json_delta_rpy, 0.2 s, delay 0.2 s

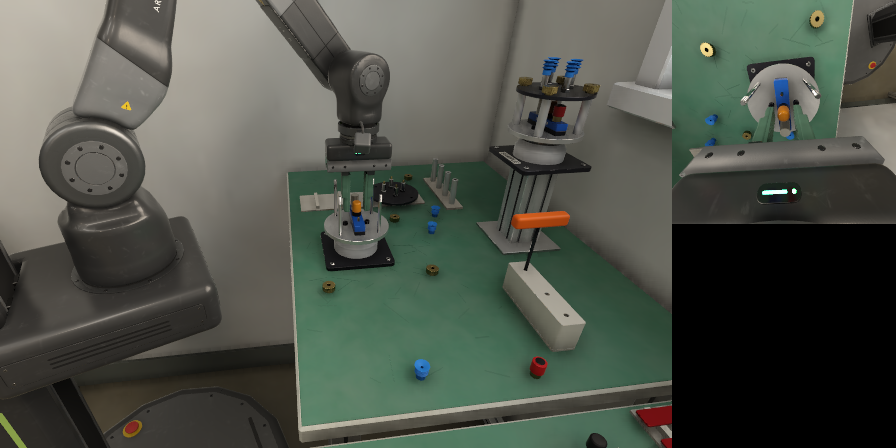R 451 -59 923, -1 -1 -100, -93 37 1, 26. Base. Camera 119 -612 1259, 40 76 -51, 88 -47 -1

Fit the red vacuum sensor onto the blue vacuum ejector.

{"arm": {"position": {"x": 2.7, "y": -13.7, "z": 30.7}}}
